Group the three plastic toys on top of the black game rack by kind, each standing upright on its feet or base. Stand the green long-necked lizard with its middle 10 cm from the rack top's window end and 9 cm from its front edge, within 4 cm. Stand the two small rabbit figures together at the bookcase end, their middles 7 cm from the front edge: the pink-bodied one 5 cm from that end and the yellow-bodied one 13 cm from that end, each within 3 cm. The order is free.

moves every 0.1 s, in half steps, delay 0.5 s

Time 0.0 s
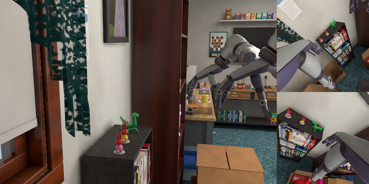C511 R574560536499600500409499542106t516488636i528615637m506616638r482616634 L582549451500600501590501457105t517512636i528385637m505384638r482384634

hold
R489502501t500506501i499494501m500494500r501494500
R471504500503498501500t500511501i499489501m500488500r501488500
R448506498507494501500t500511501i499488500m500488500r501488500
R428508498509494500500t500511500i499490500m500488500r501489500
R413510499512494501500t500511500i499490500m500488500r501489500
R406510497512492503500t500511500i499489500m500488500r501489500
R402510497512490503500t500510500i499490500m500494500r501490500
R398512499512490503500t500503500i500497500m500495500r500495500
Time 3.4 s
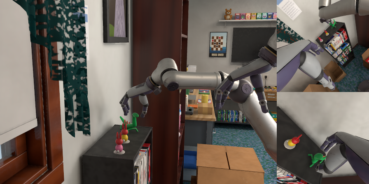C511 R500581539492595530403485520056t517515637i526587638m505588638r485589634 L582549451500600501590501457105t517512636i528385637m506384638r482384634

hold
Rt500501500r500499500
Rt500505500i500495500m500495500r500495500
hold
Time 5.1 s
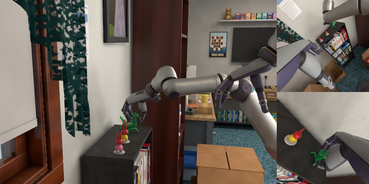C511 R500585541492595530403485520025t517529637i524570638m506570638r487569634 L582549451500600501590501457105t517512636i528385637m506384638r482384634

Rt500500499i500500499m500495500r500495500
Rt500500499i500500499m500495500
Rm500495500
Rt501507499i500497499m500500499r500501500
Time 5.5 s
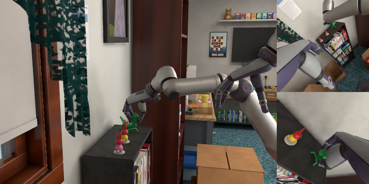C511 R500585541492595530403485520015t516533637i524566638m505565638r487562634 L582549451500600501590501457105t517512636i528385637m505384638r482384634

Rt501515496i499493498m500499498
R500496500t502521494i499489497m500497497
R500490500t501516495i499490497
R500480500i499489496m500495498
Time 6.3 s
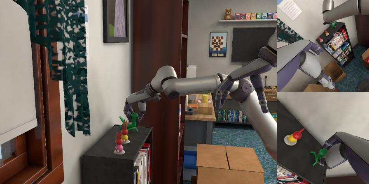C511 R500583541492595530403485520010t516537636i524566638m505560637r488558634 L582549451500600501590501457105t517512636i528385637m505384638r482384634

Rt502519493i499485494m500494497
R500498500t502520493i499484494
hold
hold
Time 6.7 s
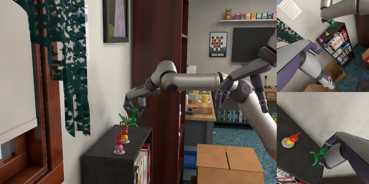C511 R500577541492595529403485520009t516537636i524566638m505560637r488558634 L582549451500600501590501457105t517512636i528385637m505384638r482384634

R503490496501498502500
R506478489502492504500
R510462478502486508500
R512448470501480513500
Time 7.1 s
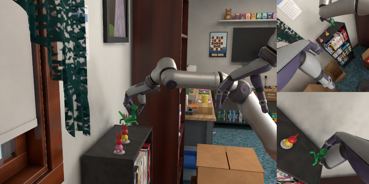C511 R500576541492595530403485520009t516537636i524566638m505560637r488558634 L582549451500600501590501457105t517512636i528385637m505384638r482384634

R514440465502474514500
R515442457503468512500
R514448454504466509500
R513456452504464509500
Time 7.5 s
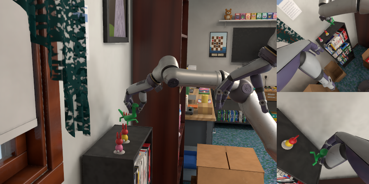C511 R501572538487595530403482515009t516537636i524566638m505560637r488558634 L582549451500600501590501457105t517512636i528385637m506384638r482384634

R509470454503464507500
R509478454503464505500
R507488455504464503500
R506494455504464500500
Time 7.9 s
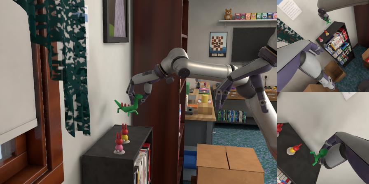C511 R503559529472592528404474492009t516537636i524566638m505560637r488558634 L582549451500600501590501457105t517512636i528385637m505384638r482384634

R503502454506464499500
R502508453505464497500
R500520453505464496500
R498536457503464492500
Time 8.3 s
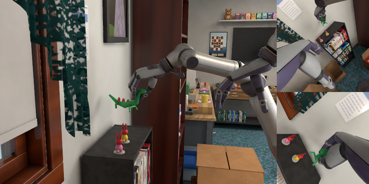C511 R505554519462590522411470466009t516537636i524566638m506560637r488558634 L582549451500600501590501457105t517512636i528385637m506384638r482384634

R492556468502472486500
R487574482500482482500
R485580492499490483500
R488574497500494487500
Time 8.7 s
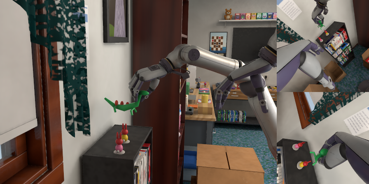C511 R505557507458590514425475439009t516537636i524566638m505560637r488558634 L582549451500600501590501457105t517512636i528385637m505384638r482384634

R489562501500498491500
R492550502499500494500
R494538501
R496528500
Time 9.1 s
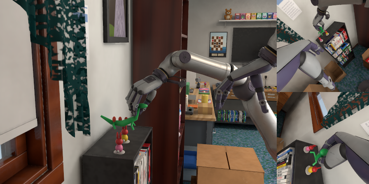C511 R503573503468594510431484430009t516537636i524566638m506560637r488558634 L582549451500600501590501457105t517512636i528385637m506384638r482384634

R498514501
Rt504520493i499483493
hold
hold
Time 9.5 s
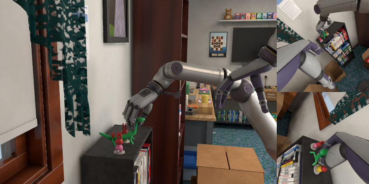C511 R501583503471595510431486429009t516537636i524566638m506560637r488558634 L582549451500600501590501457105t517512636i528385637m506384638r482384634

R500500500t502514496i499488496m500497499
Rt500504499i500497499m500499500
Rt500499500i500501500m500501500r500501500
Ri500501500m500502500r500502500
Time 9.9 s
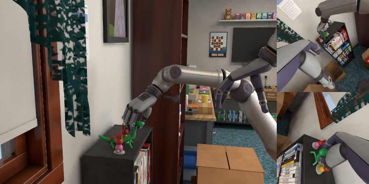C511 R501584503471595510431486429009t516537636i524565638m506559637r488558634 L582549451500600501590501457105t517512636i528385637m506384638r482384634

Rt500499500i500502500m500502500r500503500
Rt500498500i500502500m500503500r500503500
Rt500494500i501506500m500509500r499508500
Rt500489500i501511500m500516500r499513500
Rt500487500i501513500r499516500
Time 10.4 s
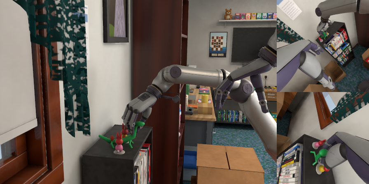C511 R501584503471595510431486429013t516535637i524567638m505561637r487560634 L582549451500600501590501457105t517512636i528385637m506384638r482384634

Rt500492500i501508500m500512500
Rt500496500r499510499
hold
Rr500503500
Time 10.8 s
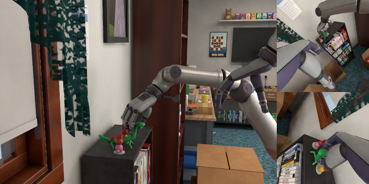C511 R501584503471595510431486429032t516526637i525577638m506574638r486571634 L582549451500600501590501457105t517512636i528385637m506384638r482384634

hold
hold
hold
R504484498t500498500i500502500m500502500r500502500
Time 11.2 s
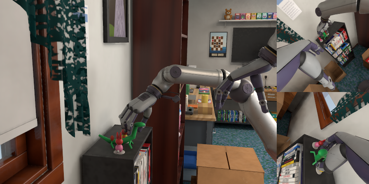C511 R501584503471595510431486429046t516520637i525582638m506583638r485583634 L582549451500600501590501457105t517512636i528385637m505384638r482384634

R510464498
R517442494
R519428489500502500500
R507426477500510500500
R489440463502520499500
R470474450503528501500
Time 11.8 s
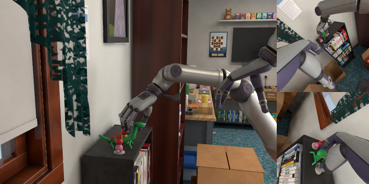C511 R502581503471595510431486429048t516519637i525584638m506584638r485585634 L582549451500600501590501457105t517512636i528385637m505384638r482384634

R459504446504532503500
R455524446504532503500
R458530449504530503500
R470528459504524503500
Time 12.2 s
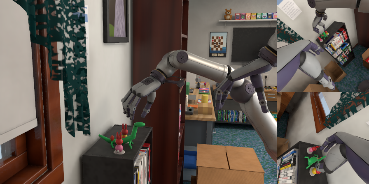C511 R503566498472595512426487435049t516518637i525584638m505584638r485585634 L582549451500600501590501457105t517512636i528385637m506384638r482384634

R479524470501516502500
R489514485501508502500
hold
hold
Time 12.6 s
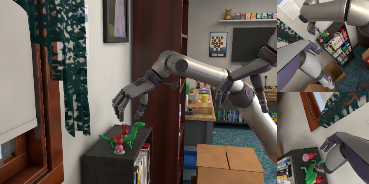C511 R495569488475595520412487454049t516518637i525584638m506584638r485585634 L582549451500600501590501457105t517512636i528385637m506384638r482384634

hold
R497516504
R493536510
R489552514
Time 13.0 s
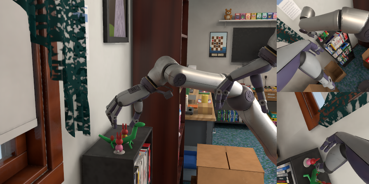C511 R492572484476594523409486461049t516518637i525584638m505584638r485585634 L582549451500600501590501457105t517512636i528385637m505384638r482384634

R485560516
R486556513
R488548512
R491534509
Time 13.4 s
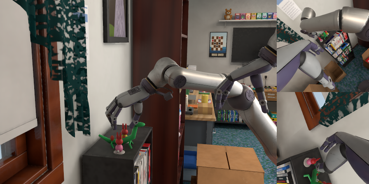C511 R491577485476594523409486460049t516518637i525584638m506584638r485585634 L582549451500600501590501457105t517512636i528385637m506384638r482384634

R494526507
R499512503
R498504501
hold
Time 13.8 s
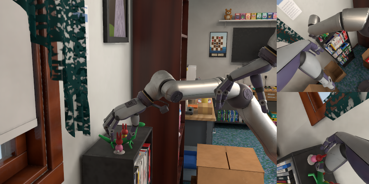C511 R488588488476594523409486460049t516518637i525584638m505584638r485585634 L582549451500600501590501457105t517512636i528385637m505384638r482384634

hold
Rt500503500i500496500m500497500r500497500
Rt500506500i499494500m500495500r500495500
Ri499494500r500495500
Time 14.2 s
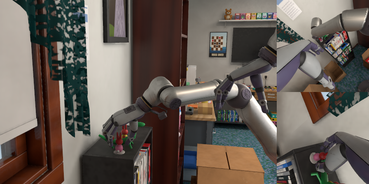C511 R488591488475594523409486460049t516518637i525584638m505584638r485585634 L582549451500600501590501457105t517512636i528385637m506384638r482384634

Rt500504500i499494500m500495500r500495500
Rt500504500i499494500m500495500r500495500
Ri499494500m500495500r500495500
Rt500504500i499494500m500495500r500495500
Rt500504500i499494500m500495500r500495500
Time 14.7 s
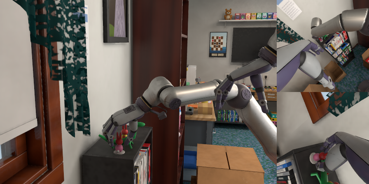C511 R487591488475594523409486460040t516523637i525578638m505580638r486581634 L582549451500600501590501457105t517512636i528385637m505384638r482384634

Rt500504500i499494500m500495500r500495500
Rt500504500i499494499m500495500r500495500
Rt500504500i499493499m500495500r500495500
Rt500499500i500499500m500495500r500495500
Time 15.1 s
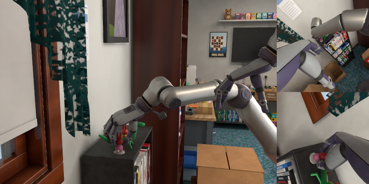C511 R487591488475594523409486460029t516527637i524571638m506574638r486574634 L582549451500600501590501457105t517512636i528385637m505384638r482384634

Rm500495500r500495500
Rt500503500i500499500m500501500r501493500
Rt500508499i500497499m500501500
hold
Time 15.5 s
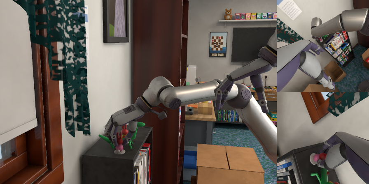C511 R487591488475594523409486460016t516532637i523562638m505567638r487567634 L582549451500600501590501457105t517512636i528385637m506384638r482384634

Ri500497499m500497499r500498500
R500494500t500504499
R500486500i500496499
R500476500t500505499
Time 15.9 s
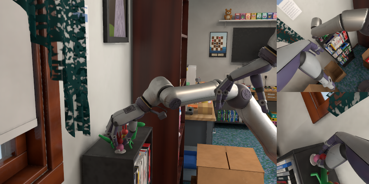C511 R487591488475594523409486460016t517532637i523562638m506567638r487560634 L582549451500600501590501457105t517512636i528385637m506384638r482384634

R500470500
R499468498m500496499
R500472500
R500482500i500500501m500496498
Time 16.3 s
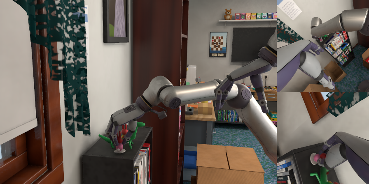C511 R487589488475594523409486460014t516533637i523561637m505566638r488558634 L582549451500600501590501457105t517512636i528385637m505384638r482384634

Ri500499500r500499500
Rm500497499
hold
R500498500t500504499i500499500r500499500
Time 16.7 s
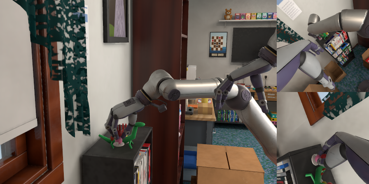C511 R488582488475594523409486460010t517535637i523559637m506565638r488558634 L582549451500600501590501457105t517512636i528385637m505384638r482384634

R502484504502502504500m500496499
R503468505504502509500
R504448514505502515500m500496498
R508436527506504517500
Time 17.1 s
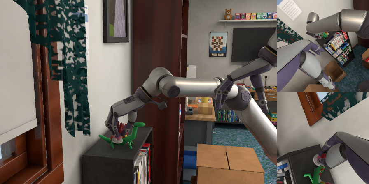C511 R487582488475594523409486460010t517535637i523558637m505565638r488557634 L582549451500600501590501457105t517512636i528385637m505384638r482384634

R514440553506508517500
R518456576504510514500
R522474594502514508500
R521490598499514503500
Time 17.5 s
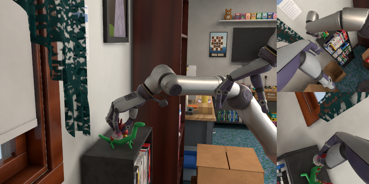C511 R488576490470592526410481461009t517535637i523558637m506565638r488557634 L582549451500600501590501457105t517512636i528385637m506384638r482384634

R521498601498514501500
R521502601498516501500
R521512598497516499500
R520520599496514497500
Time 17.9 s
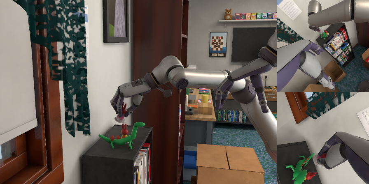C511 R491566505463588531409473468009t517535637i523558637m505564638r488557634 L582549451500600501590501457105t517512636i528385637m505384638r482384634

R517530594497514493500
R517540589495514489500
R515548579494512487500t499505499i500498499
R513554571493510485500t499504499i500499499
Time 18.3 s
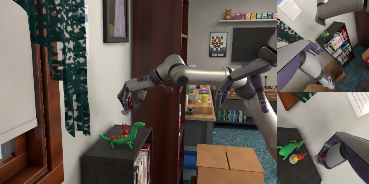C511 R496567527467588533406473479009t517535637i523558637m505564638r488557634 L582549451500600501590501457105t517512636i528385637m505384638r482384634

R508554556494508487500
R505552544498508490500
R502546528499506494500
R498540514
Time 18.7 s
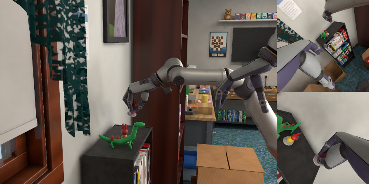C511 R500575546476592532403479489009t517535637i523558637m505564638r488557634 L582549451500600501590501457105t517512636i528385637m506384638r482384634

R496532506
R496524502
hold
hold
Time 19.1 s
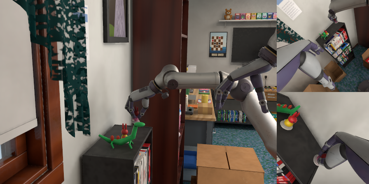C511 R501586556485594530401486494009t516535637i523557637m505565638r488557634 L582549451500600501590501457105t517512636i528385637m505384638r482384634

R500500500
R500500500499500498500
hold
hold
